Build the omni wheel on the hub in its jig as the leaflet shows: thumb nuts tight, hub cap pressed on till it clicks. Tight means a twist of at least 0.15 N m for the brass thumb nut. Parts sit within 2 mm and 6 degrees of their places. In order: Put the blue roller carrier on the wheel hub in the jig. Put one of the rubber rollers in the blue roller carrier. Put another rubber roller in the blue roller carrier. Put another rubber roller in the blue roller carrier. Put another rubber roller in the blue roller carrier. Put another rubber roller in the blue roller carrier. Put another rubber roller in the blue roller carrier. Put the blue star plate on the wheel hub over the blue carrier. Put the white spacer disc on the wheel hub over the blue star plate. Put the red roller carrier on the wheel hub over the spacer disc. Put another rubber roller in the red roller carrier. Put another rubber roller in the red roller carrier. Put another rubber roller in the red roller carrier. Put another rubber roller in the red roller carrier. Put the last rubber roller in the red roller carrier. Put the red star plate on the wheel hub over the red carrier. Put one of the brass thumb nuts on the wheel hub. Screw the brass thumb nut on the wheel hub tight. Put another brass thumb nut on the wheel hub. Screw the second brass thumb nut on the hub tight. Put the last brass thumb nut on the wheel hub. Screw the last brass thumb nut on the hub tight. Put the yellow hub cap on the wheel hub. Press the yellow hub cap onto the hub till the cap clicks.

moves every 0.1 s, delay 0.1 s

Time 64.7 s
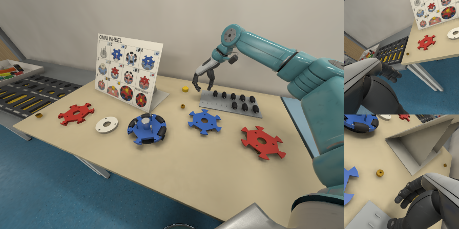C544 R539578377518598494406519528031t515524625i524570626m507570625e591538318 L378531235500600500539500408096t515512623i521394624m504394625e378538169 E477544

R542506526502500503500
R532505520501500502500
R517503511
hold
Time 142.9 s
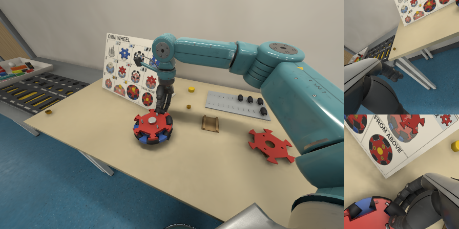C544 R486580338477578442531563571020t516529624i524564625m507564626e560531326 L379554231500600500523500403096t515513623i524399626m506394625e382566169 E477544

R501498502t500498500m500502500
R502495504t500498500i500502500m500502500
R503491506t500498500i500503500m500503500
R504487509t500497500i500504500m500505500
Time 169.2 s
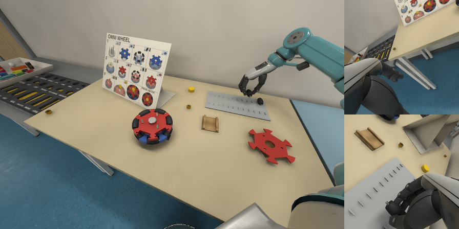C544 R591579370516599497404517525019t515530625i524564625m506564626e613540300 L379554231500600500523500403096t515513623i524399626m506394625e382566169 E477544

R451495472500485496500
R451495471500484495500
R451496471501483495500e495495506
R451496472501482495500
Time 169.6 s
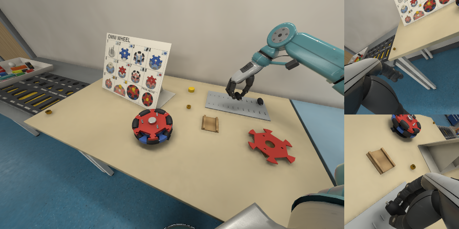C544 R569576358524597503403524502019t515530625i524564625m506564626e614540299 L379554231500600500523500403096t515513623i524399626m506394625e382566169 E477544

R451495472501482496500
R451495471501482496500
R452495471502481495500
R452495471503481495500
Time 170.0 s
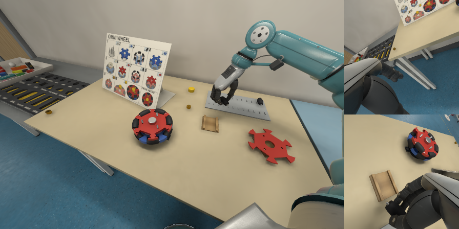C544 R549574346529595513408532478019t515530625i524564625m506564626e608538305 L379554231500600500523500403096t515513623i524399626m506394625e382566169 E477544

R452495472504481496500e473491521
R452494472504481496500
R453494471504481496500
R453495471504482497500
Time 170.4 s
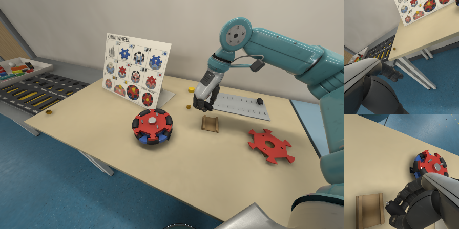C544 R529571335531591527420540456019t515530625i524564625m506564626e597535314 L379555231500600500523500403096t515513623i524399626m506394625e382566169 E477544

R453495472504482497500
R453495472504482497500t501506499m500496498e453488517
R453496471504483498500e451486513
R453497471505484498500e450488510
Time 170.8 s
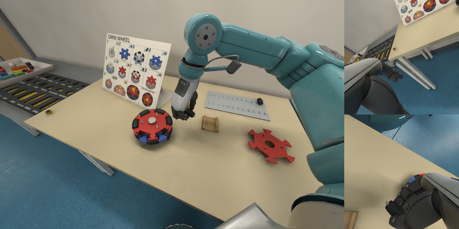C544 R509569323527588540436547440019t515530625i524564625m506564626e578531322 L379555231500600500523500403096t515513623i524399626m506394625e382566169 E477544

R453498471505484499500e447489506
R453499471504485499500e447489502
R454501472504486499500
R456506476504488500500
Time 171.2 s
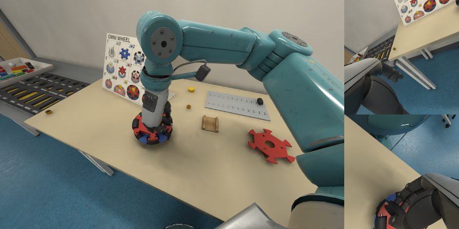C544 R490568311519584551452553430019t515530625i524564625m506563625e556525325 L379554231500600500523500403096t515513623i524399626m506394625e382566169 E477544

R461511482503490500500
R476517495501494500500
R491520506
R500514508
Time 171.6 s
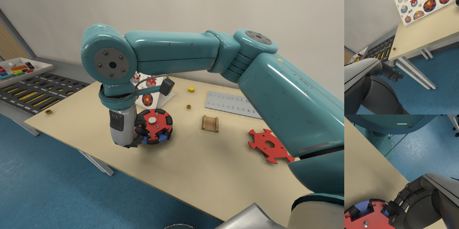C544 R474572304512581557463557427019t515530625i524564625m506563625e539526323 L379554231500600500523500403096t515513623i524399626m506394625e382566169 E477544

R501505504
hold
hold
hold
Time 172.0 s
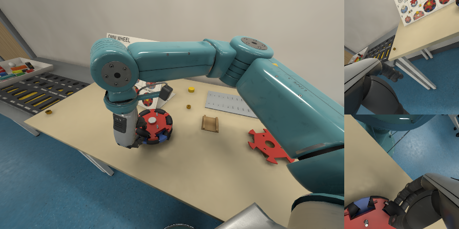C544 R474576306512582557463557426019t515530625i524564625m506563625e540528323 L379554231500600500523500403096t515513623i524399626m506394625e382566169 E477544

R499503501501499500500
R498507502
R498507502
R500505501
hold
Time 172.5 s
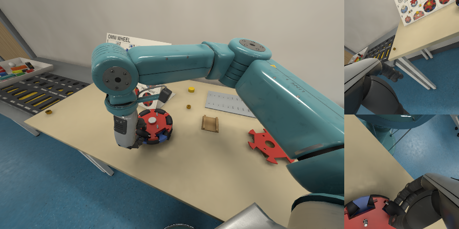C544 R473577307511581557463557427019t515530625i524564625m506563625e539529324 L379554231500600500523500403096t515513623i524399626m506394625e382566169 E477544

R501502499499500499500
R500502500497500494500
R498503501496500489500
R497504501497500491500
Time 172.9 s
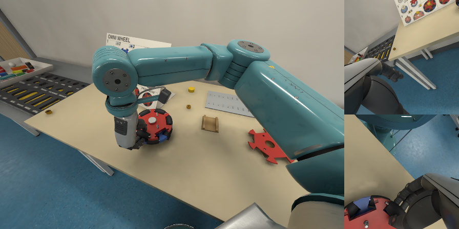C544 R474579307514582556465557426019t515530625i524564625m506563625e538530323 L379554231500600500523500403096t515513623i524399626m506394625e382566169 E477544

R498505500
R500504500
hold
hold
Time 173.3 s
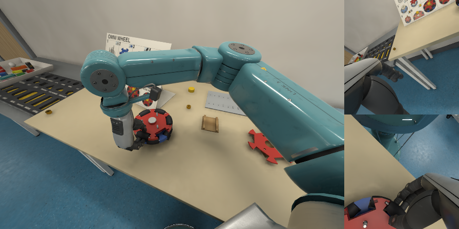C544 R473580307521582554470558424019t515530625i524564625m506563625e534531322 L379554231500600500523500403096t515513623i524399626m506394625e382566169 E477544

hold
Rt500504500i500498500m500498500
R500499500t499500500i500499500m500499500
R500499499t500499500i500501500m500501500
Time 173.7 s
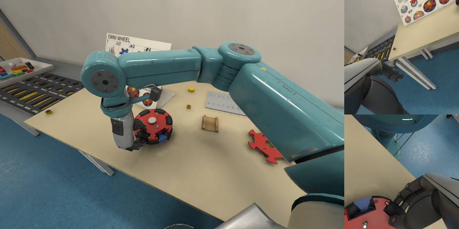C544 R473581307520582554470558424020t515529625i524564625m506564626e534531322 L379554231500600500523500403096t515513623i524399626m506394625e382566169 E477544

R499498498t500498500i500502500m500502500
R499495496t500498500i500503500m500503500
R498491494t500497500i500503500m500503500
R497486491t500495500i500504500m500504500e494489496
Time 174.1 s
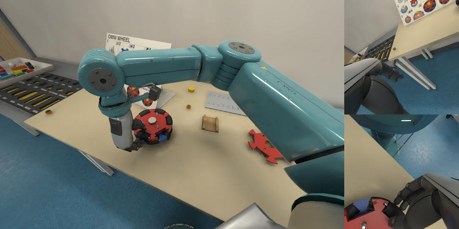C544 R473579306520582554470558424023t515527625i524566625m506566626e534530322 L379554231500600500523500403096t515513623i524399626m506394625e382566169 E477544

R497483490499501500500t500497499e495487496
R507481495499503500500
R522482504498507501500
R540487517497511502500i499500500
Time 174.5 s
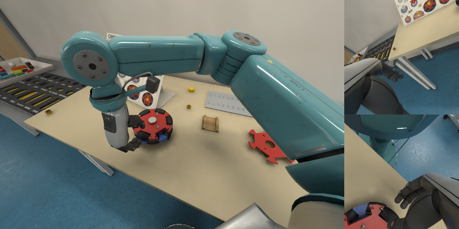C544 R473573303521582553468557424031t515524625i524570625m506569626e533525321 L379554231500600500523500403096t515513623i524399626m506394625e382566169 E477544

R553495526496514502500
R560500530495516502500e569508506
R560501531495518502500e572508499
R560503531495519503500e571511492
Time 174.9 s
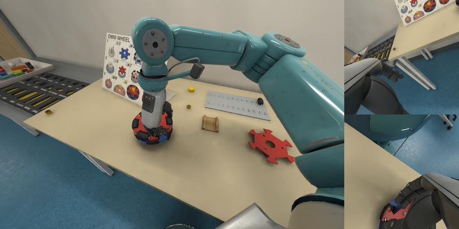C544 R496570313529586542450551430031t515524624i523570625m506569626e556527325 L379554231500600500523500403096t515513623i524399626m506394625e382566169 E477544

R560505532495520504500e568515486
R561506532495521504500e565515480
R561505532496522504500e561512474
R561505531496523505500e555512470
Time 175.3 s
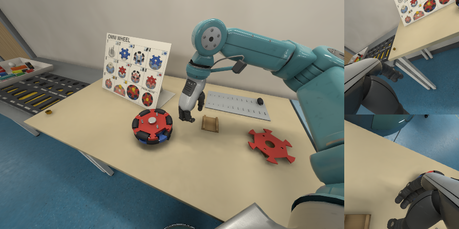C544 R522572326533591527429542444031t515524624i523570625m506569626e585532320 L379554231500600500523500403096t515513623i524399626m506394625e382566169 E477544

R561505531496523505500e548510468
R561505532497523506500
R561505532498522506500
R561505531499522506500
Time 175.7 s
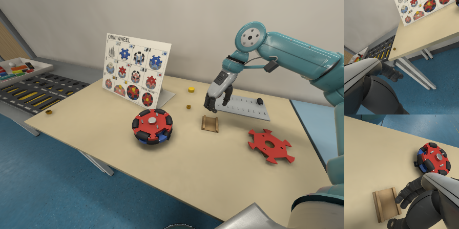C544 R544574338532594512412534466031t515524624i523570625m506569626e606537307 L379555231500600500523500403096t515513623i524399626m506394625e382566169 E477544

R561505531499522506500
R562505531500521506500
R562506531500520505500
R562506531500519505500
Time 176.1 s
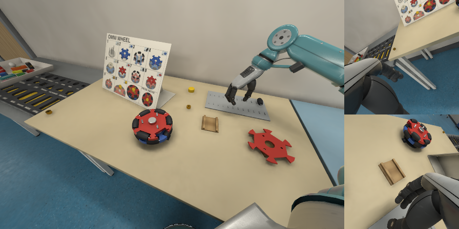C544 R572577352523597500403523498031t515524624i523570625m506569626e616540296 L379555231500600500523500403096t515513623i524399626m506394625e382566169 E477544

R561506531501518505500
R558505529501516504500
R554505527501514503500
R544504523501510502500
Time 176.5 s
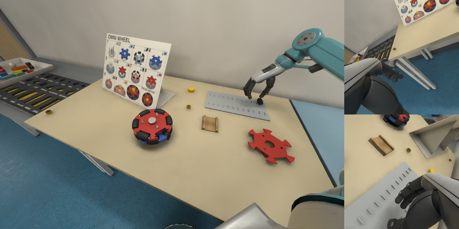C544 R594579363516599496403517520031t515524624i523570625m506569626e617541295 L379555231500600500523500403096t515513623i524399626m506394625e382566169 E477544

R534503518502507501500e489495515
R518501510501504500500
R506500505
hold
